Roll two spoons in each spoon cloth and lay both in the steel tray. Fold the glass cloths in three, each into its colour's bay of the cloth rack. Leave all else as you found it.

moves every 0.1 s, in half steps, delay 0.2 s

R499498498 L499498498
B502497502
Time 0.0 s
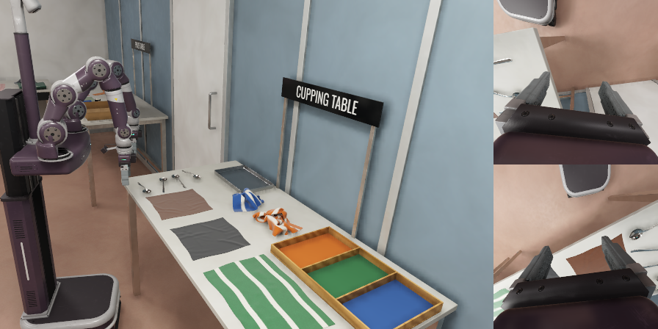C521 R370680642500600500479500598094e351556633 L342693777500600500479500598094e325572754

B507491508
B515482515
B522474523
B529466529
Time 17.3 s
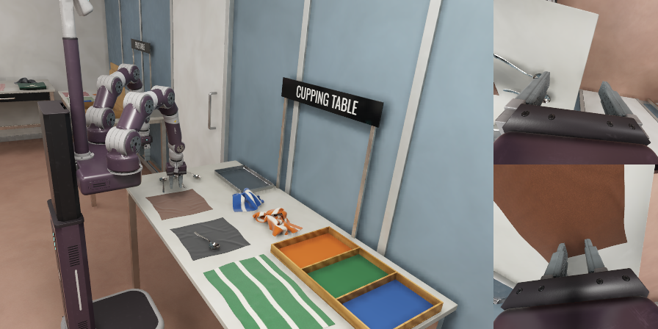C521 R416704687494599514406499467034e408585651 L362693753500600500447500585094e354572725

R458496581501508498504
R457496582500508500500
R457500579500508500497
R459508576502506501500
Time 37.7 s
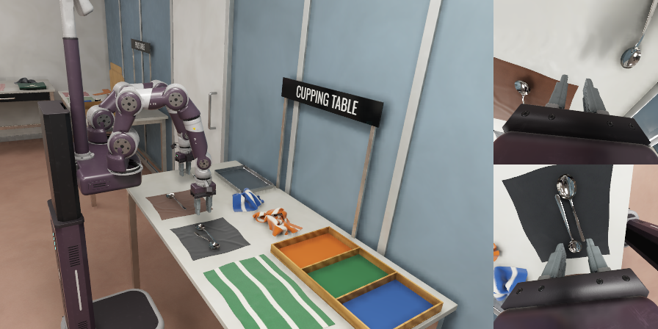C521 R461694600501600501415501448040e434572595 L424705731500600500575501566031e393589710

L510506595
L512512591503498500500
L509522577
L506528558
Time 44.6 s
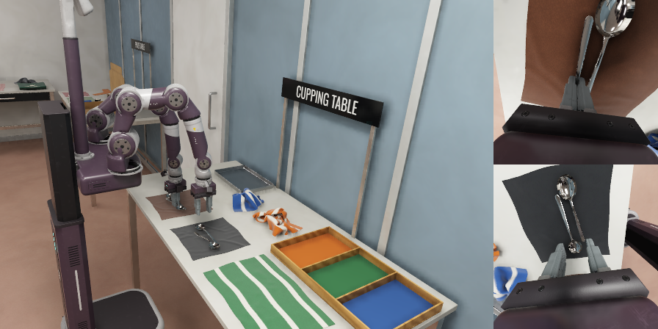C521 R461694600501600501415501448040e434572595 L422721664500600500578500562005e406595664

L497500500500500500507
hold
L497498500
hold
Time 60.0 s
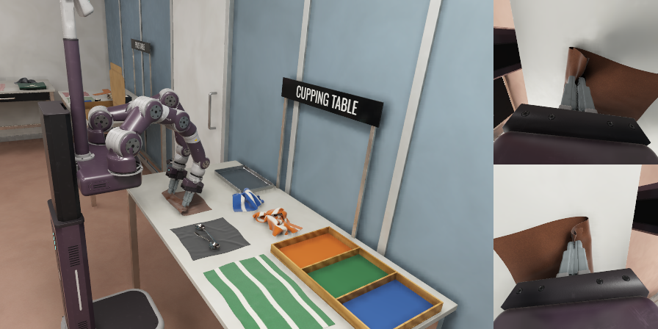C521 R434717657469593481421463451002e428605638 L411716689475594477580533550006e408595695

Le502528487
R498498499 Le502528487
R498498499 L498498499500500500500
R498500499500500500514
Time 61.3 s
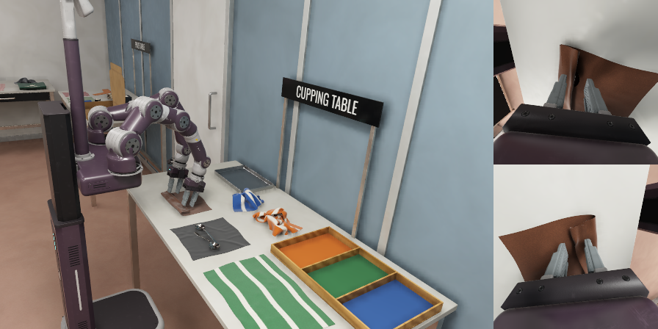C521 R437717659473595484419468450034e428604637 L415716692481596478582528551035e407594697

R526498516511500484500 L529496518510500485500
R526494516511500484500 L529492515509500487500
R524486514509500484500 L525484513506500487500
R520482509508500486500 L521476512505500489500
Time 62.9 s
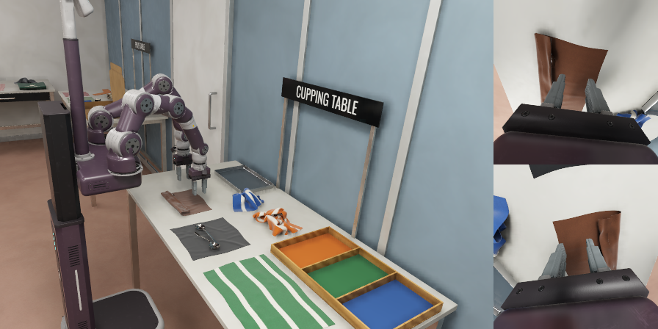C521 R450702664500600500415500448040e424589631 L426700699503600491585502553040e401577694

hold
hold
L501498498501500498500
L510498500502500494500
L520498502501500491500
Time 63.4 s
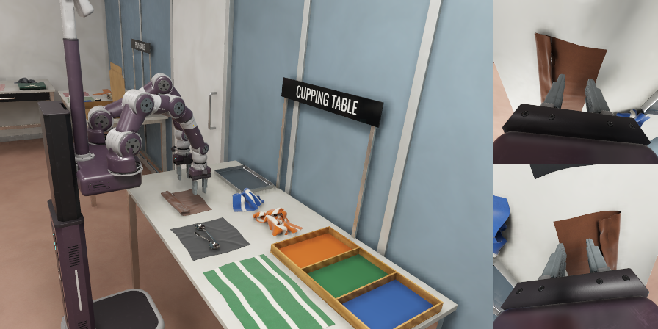C521 R450702664500600500415500448040e424589631 L427700699503600491585502553040e401577694

L528500505502500487500
L536498511504500483500
L542496517507500483500
L544496524510500482500
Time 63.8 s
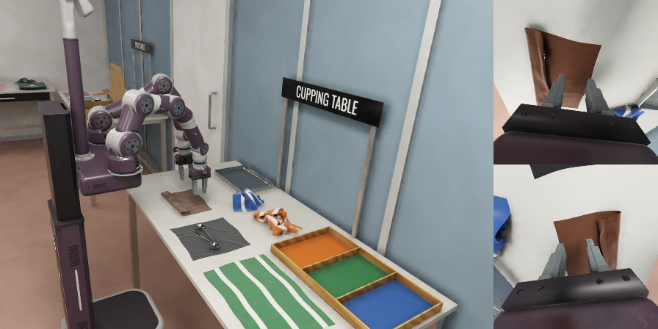C521 R451702664500600500415500448040e424589631 L432700700511599492585494552040e401578694

L546496532515500481500
L541496539519498484500
L532496545522498489500
L522496549525496493500
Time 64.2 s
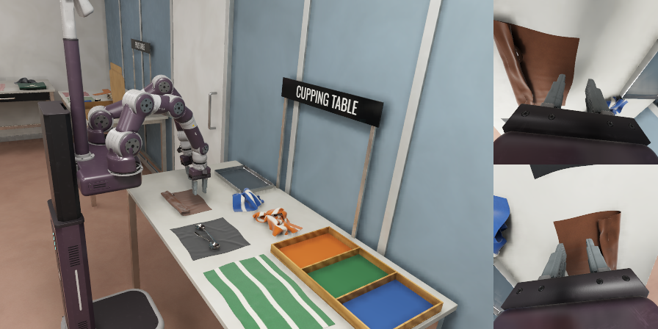C521 R450702664500600500415500448040e424589631 L442699706524597502583479551040e402580694

L509498550524494500500
Re500500500 L492500546524494507500e502514497
L481504538520494514500e503514495
L473510525513494519500e502518497
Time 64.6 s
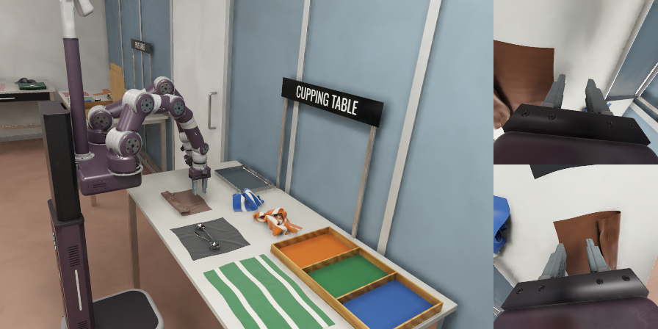C521 R451702664500600500415500448040e424589632 L446699717527594519581467549040e404581695

L476508513507494517500
L476512500500494517500
L479512488493494517500
L480516476489496516500
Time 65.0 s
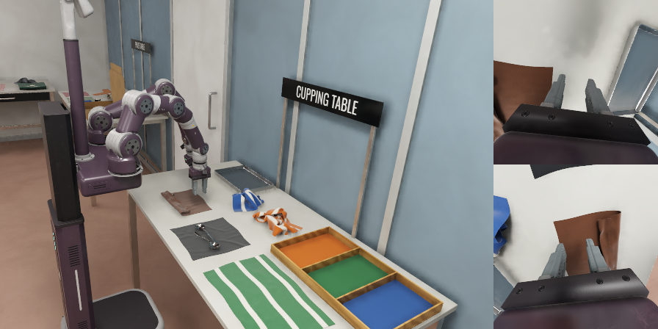C521 R450702664500600500415500448040e423589631 L441701722513595528582474550040e405584694

L482516466484500513500
L487512459481502509500
L491508460481502506500
L496506461481502503500
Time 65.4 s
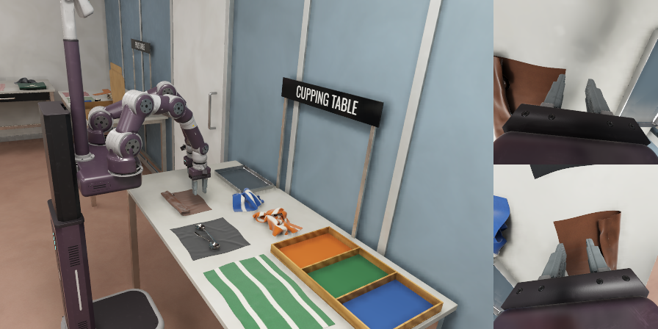C521 R451702664500600500415500448040e423589631 L438705717502598518584489554040e406587694

L499506463482502502500
L500504468484502501500
L500500478488502499500
L501498488
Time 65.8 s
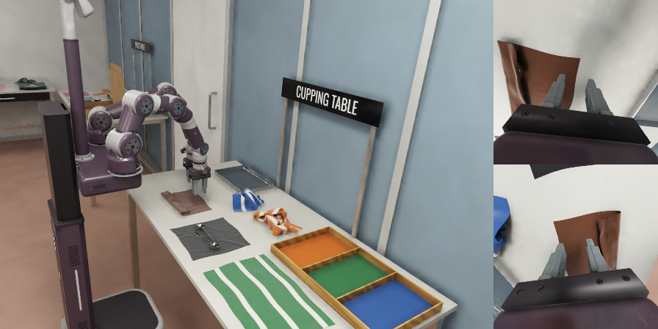C521 R450702664500600500415500448040e423589631 L437707708499600504585498553040e407588694

L499498494e449538482
L500498497498500499500
Le448538483
Le449538482
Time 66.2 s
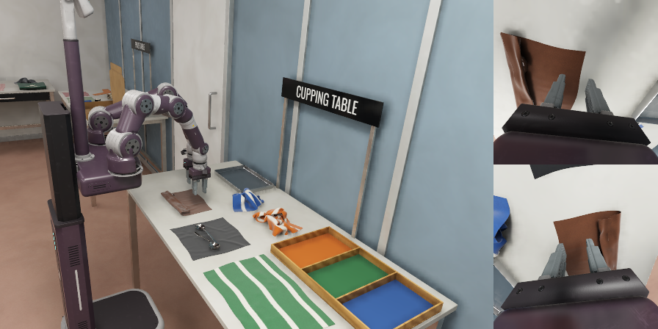C521 R450702664500600500415500448040e423589631 L438707706500600501585500553040e407588694

hold
hold
R502506504500500500503 L498506499500500500503
R509514511500500500493 L498512499500500500493
R517524517 L498520499
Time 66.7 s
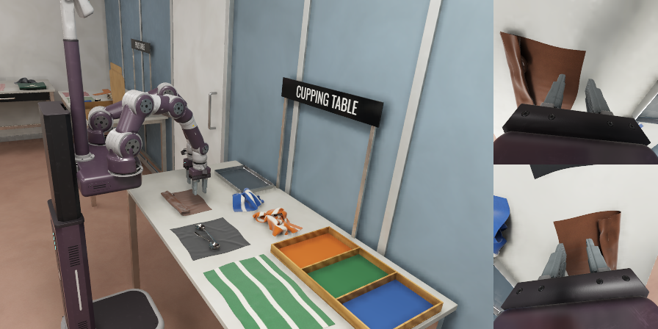C521 R451702664500600500415500448040e424590632 L438707706500600500585500552042e407589694

R525530520501500498496 L499526502500500500496
R523536519 L500526500
R519538518501500498497 L500526497500500500497
R512536514 L497522498
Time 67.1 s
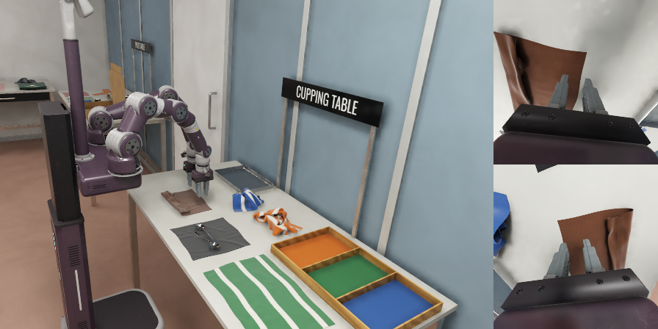C521 R455708668500600500415500448029e427598635 L438712706500600500585500552029e408593695

R507532507 L498518499
R505524503 L498512499
R502516501 L498508499
R500508500
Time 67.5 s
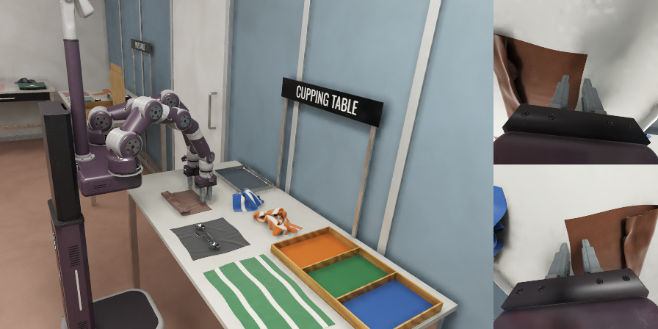C521 R458717671500600500415500448026e429605637 L438717706500600500585501552026e409597695

R500502500500500500503 L498500499501500498503
R498498499
R498498499501500498496 L498498499500500500496
R498498499
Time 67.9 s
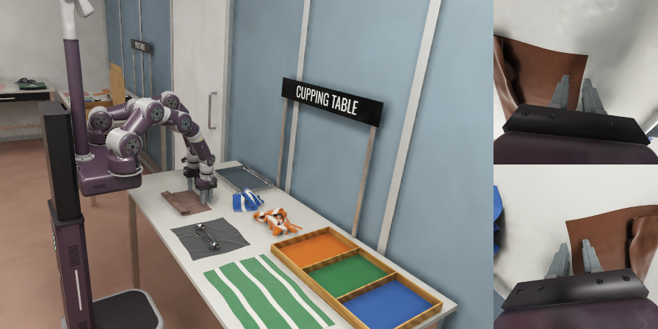C521 R458719671500600500415500448029e430607638 L438718706500600500585500552029e409598695

hold
hold
R495506497 L497506498
R493512495 L495512497
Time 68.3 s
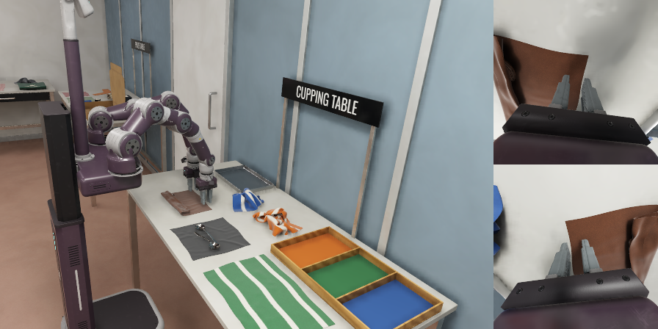C521 R458718671501600500415501448025e430607638 L438718706500600500585500552025e409598695

R492514497 L495516497
R494516498 L495516497
R496512499 L496512499
R498508499 L498508499
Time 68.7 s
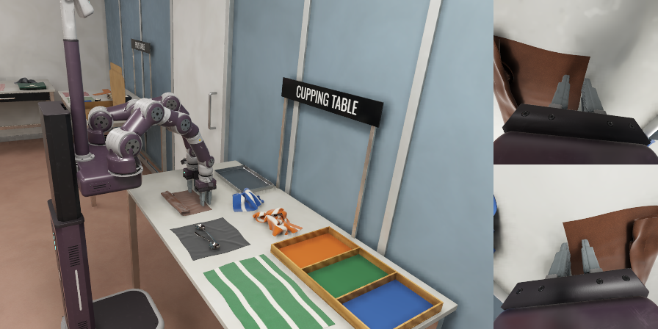C521 R457721671501600500415501448025e429609638 L437722706500600500585500552025e410601695

hold
R500502497502500501493 L497500498500500500492
R498502496
R493502495500500500490 L495500497500500500496
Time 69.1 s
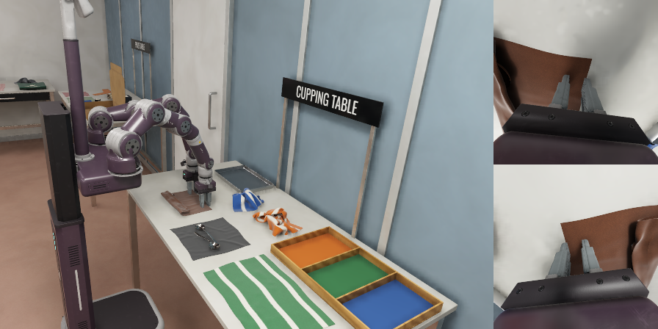C521 R457723671500600501415501448025e430610638 L437723706500600500585500552025e410602695

R492502494 L493500495
R492502494500500500497 L493500495500500500495
R492502494 L491500496
R492500494499500502497 L491502496500500500497
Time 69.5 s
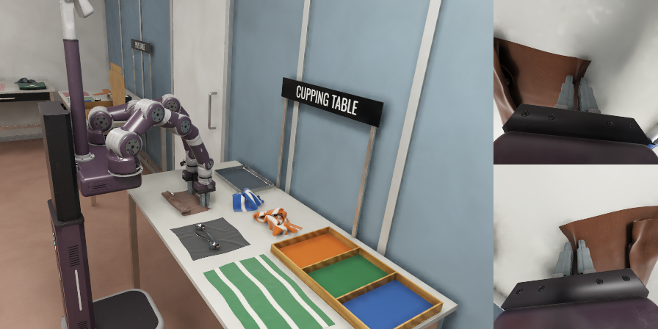C521 R456723670500600501415501448010e429609638 L436723705500600500585500552008e410601695

R492502494 L493502495
R493502495500500500504 L493502495499500502505
hold
hold
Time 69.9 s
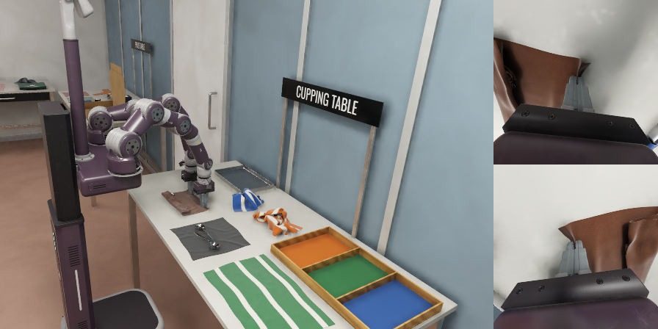C521 R455723669500600501415500448004e429609638 L435723705500600500585500552004e410601695

hold
R497502498500500500495 L497502498500500500495
hold
hold
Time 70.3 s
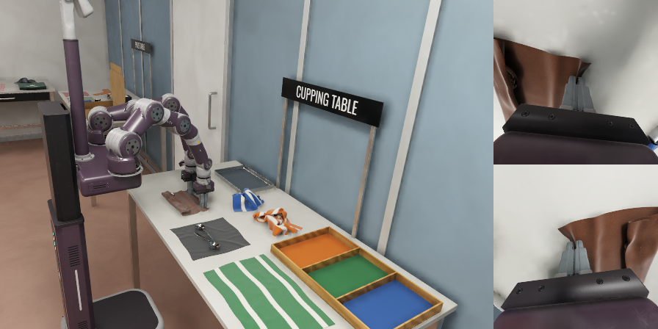C521 R455723669500600501415501448005e429609638 L435723705500600500585500552003e410601695

L497502498
hold
hold
hold
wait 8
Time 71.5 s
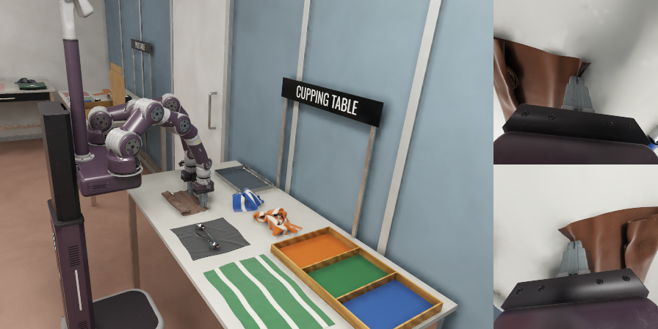C521 R455723669500600501415501448001e429609638 L435723704500600500585500552002e410601695

hold
hold
hold
hold
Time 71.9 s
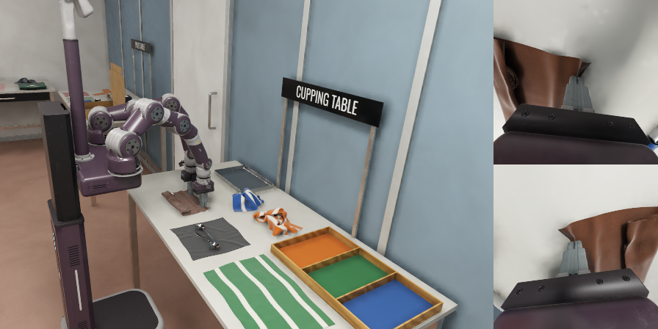C521 R455723669500600501415501448001e429609638 L435723704500600500585500552002e410601695

R495492497 L493492495
R492482494 L487482494
R487470491 L484468491
R482464487 L482458487
R479462488 L479456485
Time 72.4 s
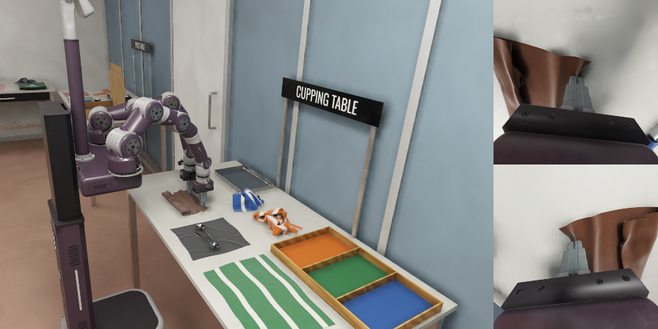C521 R453720668500600501415501448001e428605637 L433719703500600500585500552002e409597694

R478464487 L474458484
R476466486 L473460483
R473470483 L469464481
R469474481 L465470480
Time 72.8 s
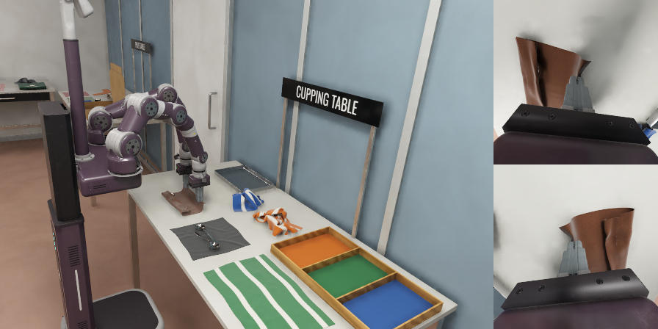C521 R449712665500600501415501448002e424596635 L428710700500600500585500552002e406586692

R466478479 L462476478
R464482478 L460480477
R465486480 L458482476
R463492479 L458488476
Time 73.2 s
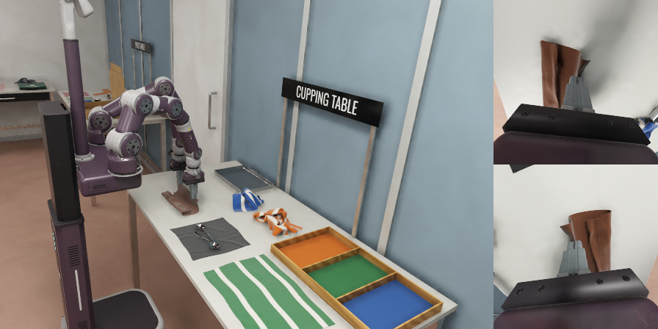C521 R441706661500600501415501448002e420589632 L419704695500600500585500552002e404579690

R464498478 L460498474
R464504475 L460506474
R466508476 L458512473
R466514479 L461516475
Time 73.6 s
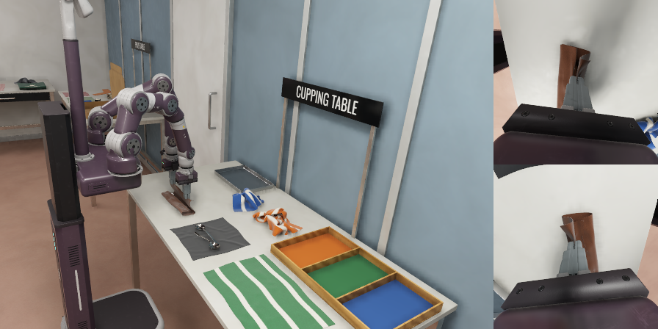C521 R434706656500600501415501448002e416586630 L411704690500600500585500552002e403577687

R465516480 L462522478
R468522480 L465528480
R471526482 L467532481
R474530484 L473536483
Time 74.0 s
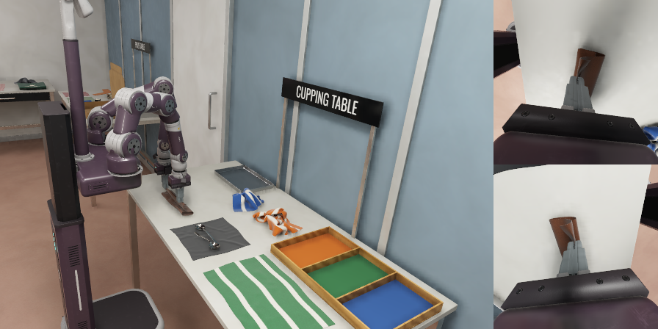C521 R427710652500600501415501448002e414588630 L403709685500600500585500552002e406582685

R479534488 L477538484
R485532490 L480534486
R490524493 L485528490
R492518494e496518499 L490520493e507518500
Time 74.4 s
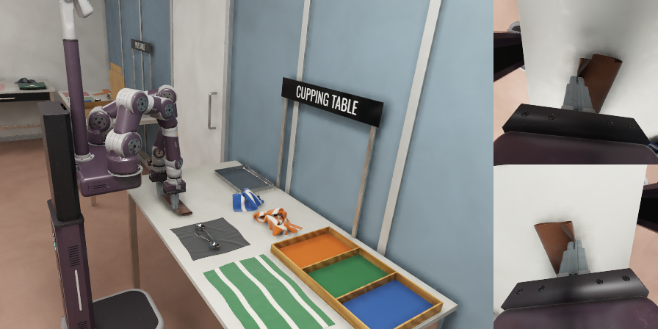C521 R422718649500600501415500448002e413593632 L398717681500600500585500552002e410591684

R492512497e495514497 L492514497e508518496
R496506499 L494506498
L497502498
hold
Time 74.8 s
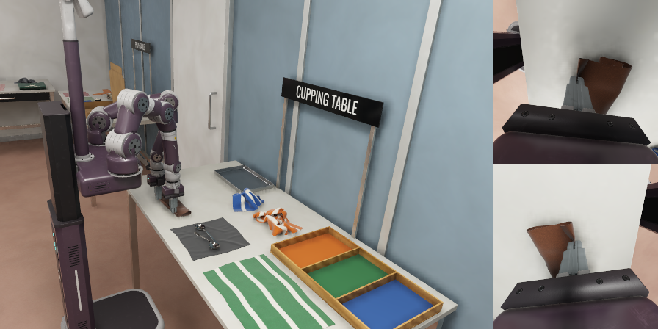C521 R421721649500600501415500448002e412596632 L396721681500600500585500552002e411596684

hold
hold
hold
hold
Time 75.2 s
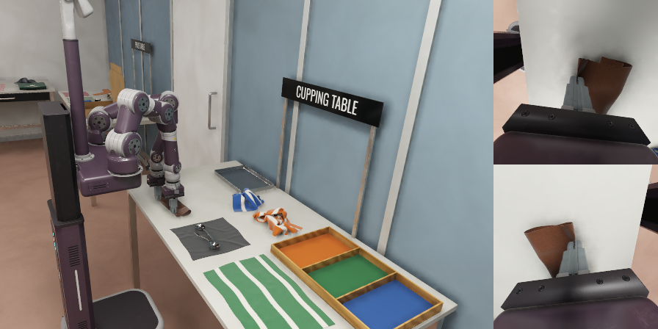C521 R421721649500600501415500448002e412596632 L396721680500600500585500552002e411596684

R497502498 L497502498
R493504495500500500514 L495506497500500500515
R492506494500500500507 L493508495500500500507
R489506495500500500506 L489506495
R489504495 L489502495
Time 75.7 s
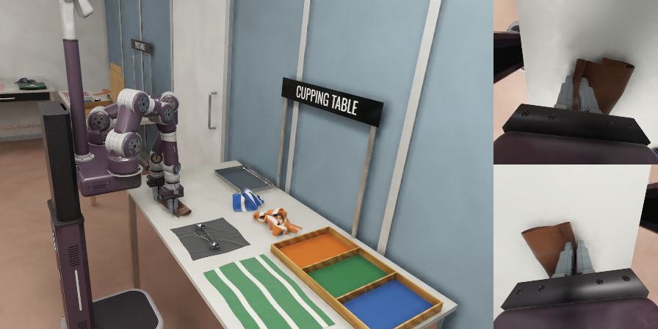C521 R420722648500600501415500448007e412597633 L396722680500600500585500552017e412597684

R490502493500500500517 L489502495500500500519
R490500493 L490502493
R489500492 L489502492
R484500489 L484502491
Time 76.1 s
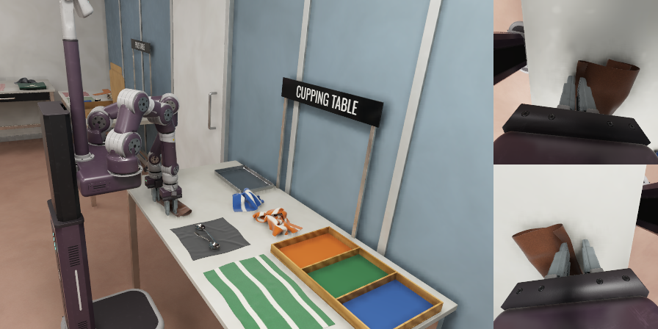C521 R418723647500600501415500448026e411597633 L393723679500600500585500552026e412598683

R482500487 L479500488
R482500487 L478500487
R480502486 L479500488
R479502488 L480500486
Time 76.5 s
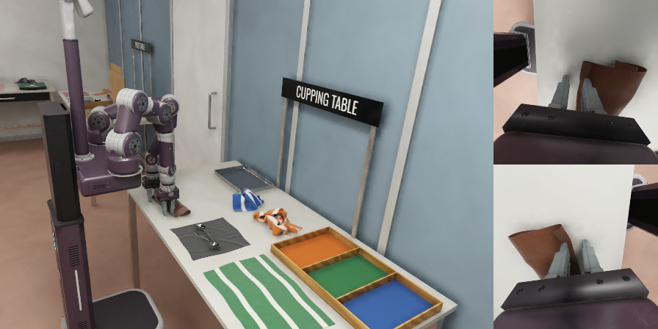C521 R415723645500600501415500448026e409597633 L390723677500600500585500552026e412600681

R479500488500500500505 L480498486500500500505
R484496489 L484492491
R490490493 L492488494
R494482498 L495482497
